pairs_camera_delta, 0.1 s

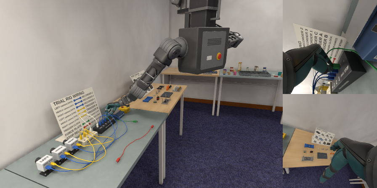R 433 -475 1620, 4 95 30, -60 -22 77, 96, tips 15 -12 123, 21 106 124, 4 106 125, -13 107 122. L -283 178 1443, -41 84 -36, 91 32 -28, 0, tips 13 -37 124, 16 -54 126, 7 -44 72, -10 -41 64. Base. Camera 681, -4 -95 -30

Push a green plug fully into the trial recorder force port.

R: position x=+1 y=+0 z=+0 | L: position x=+6 y=+10 z=-1 rotation rx=+0.0 ry=+0.1 rz=-0.2 grip=+1 thumb thumb_x=+4 thumb_y=-14 thumb_z=-5 index index_x=+3 index_y=+15 index_z=-6 middle middle_x=+0 middle_y=+0 middle_z=-3 ring ring_x=+0 ring_y=+0 ring_z=-3 | base forward=+0 left=+0 turn_left=+0.0
